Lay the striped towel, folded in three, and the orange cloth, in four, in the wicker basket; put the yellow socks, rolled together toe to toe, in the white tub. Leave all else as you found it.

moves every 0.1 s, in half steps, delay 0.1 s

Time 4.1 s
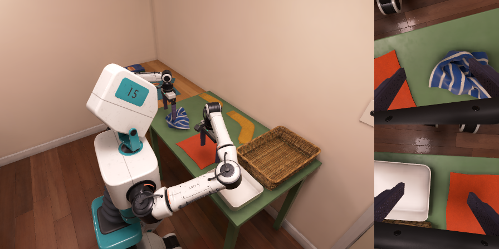C537 R524691442500600500454500589128e532645371 L465696539500600500454500589128e391631528

hold
B500500502
B500500507
B500500515
B500500523
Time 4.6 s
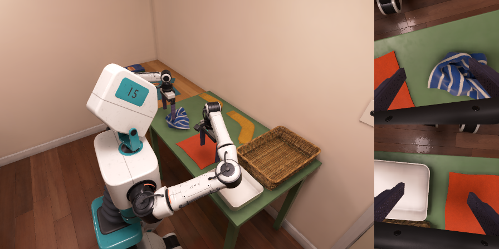C537 R523691444500600500452500588128e532645372 L463696540500600500452500588128e390631527

R499500502 B500500530
L497500501 B500500537
B500500544
B500500550
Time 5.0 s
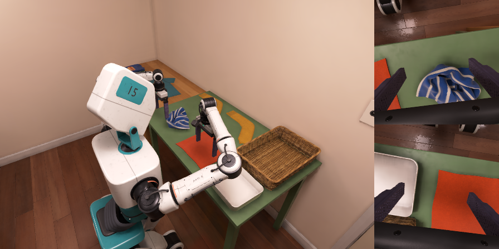C537 R518691454500600500444500583128e534645382 L449696543500600500444500583128e379631524

B500500556
B500500561
R499500502 B500500566
B500500570
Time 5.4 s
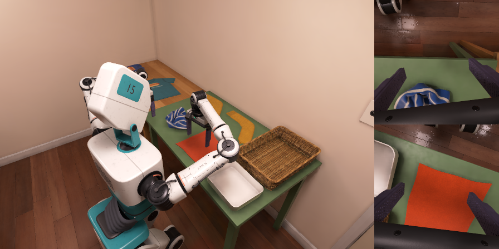C537 R508691470500600500430500571128e536645401 L424696546500600500430500571128e359631515

L498500499 B500500574
B500500577
B500500579
B500500581
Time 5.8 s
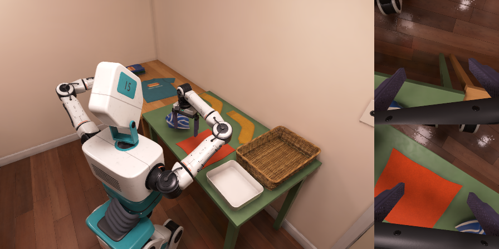C537 R490691489500600500415500553128e533645427 L390696543500600500415500553128e335631498

B500500582
B500500582
B500500582
B500500581
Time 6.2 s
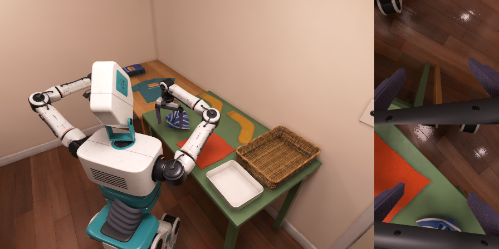C537 R466691503500600500405500531128e523645455 L356696531500600500405500530128e314631474

B500500579
B500500576
B500500573
B500500569
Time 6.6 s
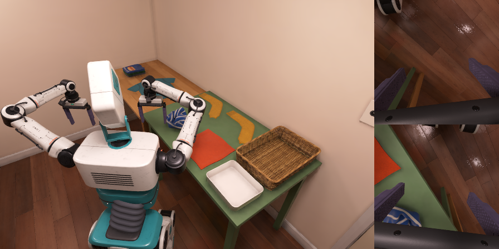C537 R440691511500600500400500507128e508645478 L327696512500600500400500507128e300631446

B500500565
B500500560
B500500554
B500500548
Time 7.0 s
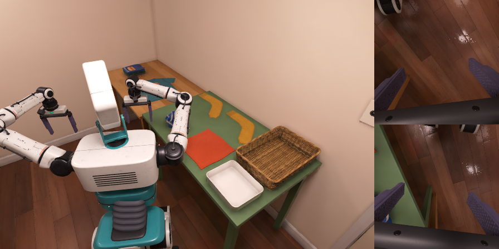C537 R419691513500600500401500487128e491645494 L308696491500600500401500487128e293631420

L501500503 B500500542
B500500535
R503500499 B500500528
B500500521
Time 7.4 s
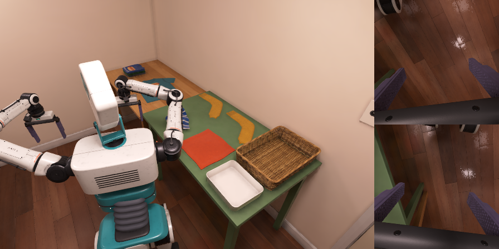C537 R406691512500600500403500475128e478645502 L298696477500600500403500475128e292631404

B500500514
L502500501
B504500501
B513500500
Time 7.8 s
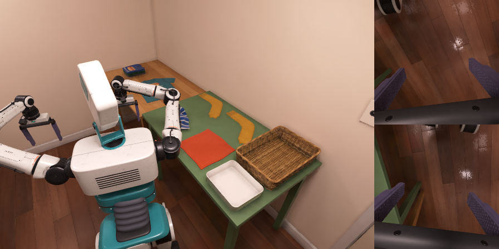C537 R402691511500600500404500472128e474645505 L296696473500600500404500472128e292631398

B525500500
L498502504 B536500500
B545500500
B552500500
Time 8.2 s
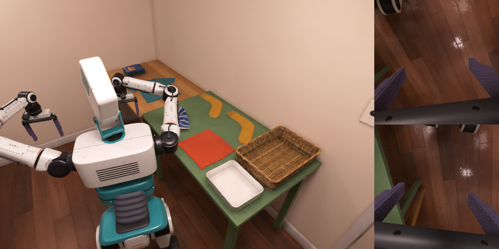C537 R399691523500600500404500472128e471645514 L292696485500600500404500472128e290631407

B558500500
B563500499
B565500499
B565500500
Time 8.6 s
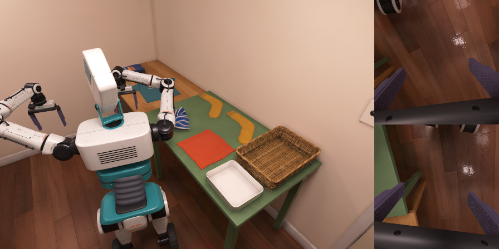C537 R392691548500600500404500472128e464645539 L285696511500600500404500472128e283631432

B564500500
B560500500
B555500499
B548500499
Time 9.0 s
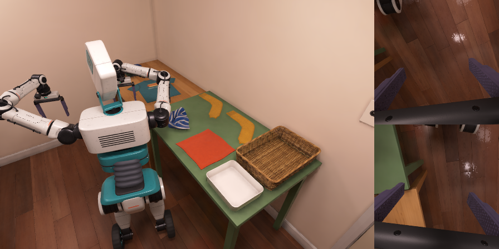C537 R384691575500600500404500472128e456645566 L277696537500600500404500472128e275631459

B540500500
B530500500
R501498498 B520500500
B509500500
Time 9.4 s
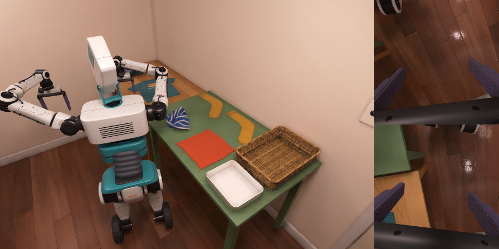C537 R379691591500600500404500472128e452645583 L273696553500600500404500472128e270631477

B502500497
B500500490
B501500482
B502500474
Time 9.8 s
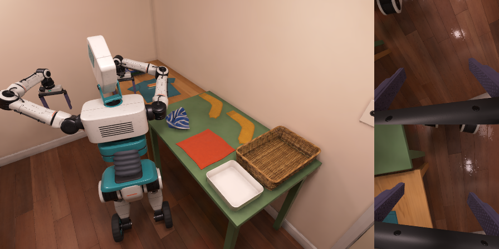C537 R381691592500600500403500474128e452645585 L274696557500600500403500474128e269631481

R502500501 B503500467
L502500501 B504500459
B504500452
L501500503 B505500446
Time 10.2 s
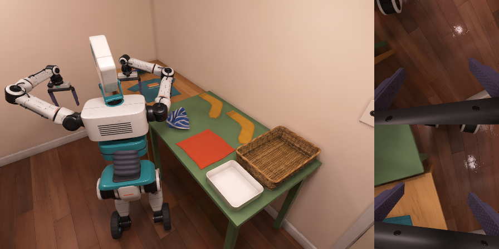C537 R393691594500600500401500485128e462645580 L283696571500600500401500485128e269631495

B505500440
B506499435
B506499431
R503500499 B506500427
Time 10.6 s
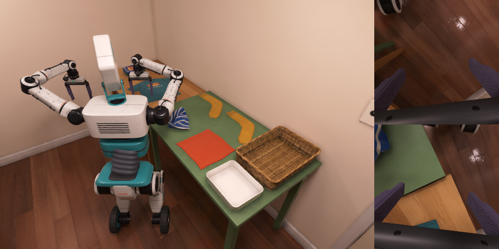C537 R414691596500600500400500504128e478645569 L301696594500600500400500504128e273630520

L502500501 B506500423
R500500500 B506499420
B506499419
B507500419
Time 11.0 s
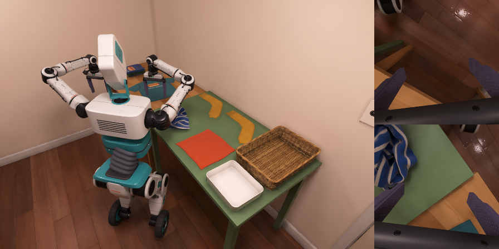C537 R440691591500600500404500528128e496645550 L330696617500600500404500528128e285630551

B507500419
R500500500 B507499419
B506499421
B506500423
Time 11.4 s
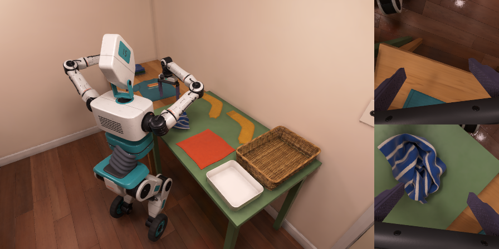C537 R465691580500600500414500551128e509645527 L365696632500600500414500551128e305630580

B506500426
B506500430
B505499435
L498500499 B505499441
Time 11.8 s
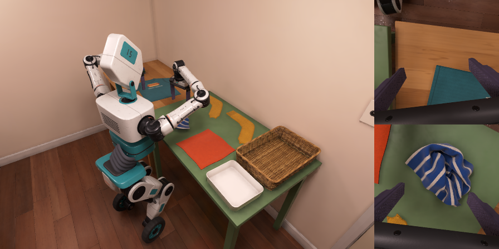C537 R485691565500600500427500569128e515645503 L399696638500600500427500569128e329630601

B504500447
R499500502 B504500453
B503500459
B503500466
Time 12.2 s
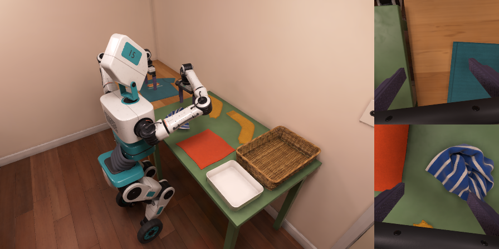C537 R496691552500600500439500579128e517645485 L422696638500600500439500579128e350630613

L497498501 B502500474
B501500483
R499500502 L497500501 B501500491
hold
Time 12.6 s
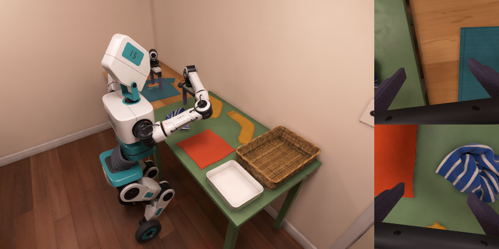C537 R501691546500600500445500583128e516645476 L433696636500600500445500583128e360630617

hold
hold
hold
hold
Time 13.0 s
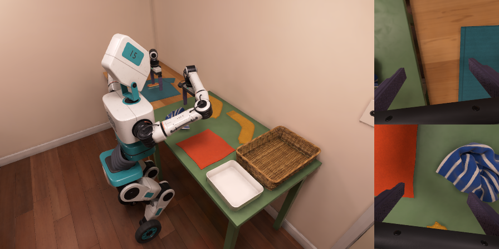C537 R501691546500600500445500584128e516645476 L433696637500600500445500583128e360631617

hold
L503500504501500498500
L507502508502500496500
L510504515506500494500
L514506521509498491500e494500499
L520506527511498488500e490500497
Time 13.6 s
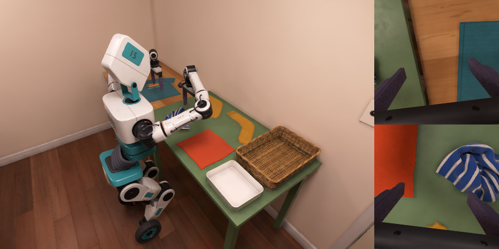C537 R501691546500600500445500584128e516645476 L435697639504600503445499583128e360631618

L525506534513500484500e490502497
L529506539514500483500e488504498
L532502542516500479500e485506499
L536500547518502476500e482508499
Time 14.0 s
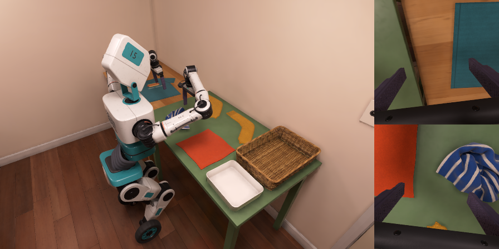C537 R501691546500600500445500584128e516645476 L440698647515598513444498583128e358631617

L538498551521504475500e482508499
L542492553524504472500e483508498
L545486552525506470500e479512497
L548478549524508468500e479512497
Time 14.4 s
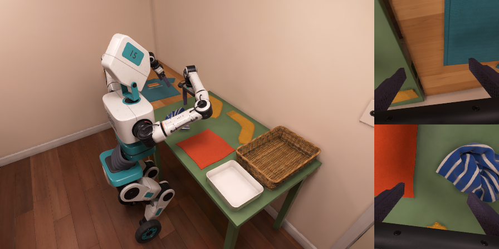C537 R501691546500600500445500584128e516645476 L449697658535590528446495584128e355633617

L550472546525512466500e479512497
L552466538528514465500e479514497
L554458527529516463500e478516499
L551452514530520462500e476518498
